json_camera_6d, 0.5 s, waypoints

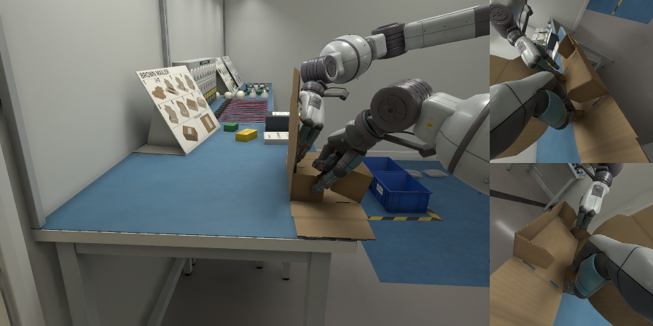R 151 -29 941, -33 88 33, -9 32 -94, 14, tips 21 34 154, 23 83 155, 9 54 93. L 165 49 746, -53 81 26, 5 33 -94, 0, tips 20 -50 152, 25 -66 154, 9 -56 78. Base. Camera 332, 0 -95 -32
{"right": {"position": [0.151, -0.029, 0.941], "rotation": [0.937, 0.347, 0.025, -0.095, 0.322, -0.942], "gripper": 0.014, "thumb": [0.021, 0.034, 0.154], "index": [0.023, 0.083, 0.155], "middle": [0.009, 0.054, 0.093]}, "left": {"position": [0.165, 0.049, 0.746], "rotation": [0.844, 0.490, 0.217, 0.048, 0.334, -0.941], "gripper": 0.000, "thumb": [0.020, -0.050, 0.152], "index": [0.025, -0.066, 0.154], "middle": [0.009, -0.056, 0.078]}, "base": [0.000, 0.000, 0.000]}

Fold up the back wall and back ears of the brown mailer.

{"right": {"position": [0.169, -0.034, 0.964], "rotation": [0.931, 0.365, 0.025, -0.093, 0.302, -0.949], "gripper": 0.018, "thumb": [0.021, 0.032, 0.154], "index": [0.022, 0.086, 0.155], "middle": [0.009, 0.054, 0.093]}, "left": {"position": [0.163, 0.060, 0.750], "rotation": [0.850, 0.483, 0.210, 0.047, 0.327, -0.944], "gripper": 0.000, "thumb": [0.025, -0.076, 0.141], "index": [0.030, -0.042, 0.143], "middle": [0.009, -0.056, 0.078]}, "base": [0.000, 0.000, 0.000]}
